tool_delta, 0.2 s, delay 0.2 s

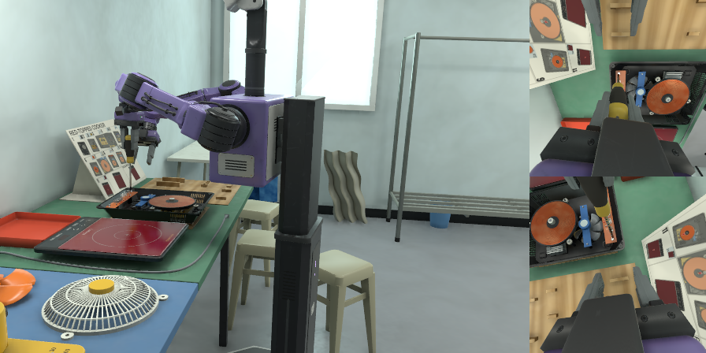R -467 369 1843, -7 82 -57, -99 0 11, 54. L -476 292 1722, -1 100 -1, 96 1 -29, 29. Base. Camera 510, 1 22 98, 100 -4 0

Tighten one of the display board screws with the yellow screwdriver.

R500500500 L502499505499502622471 B500500500
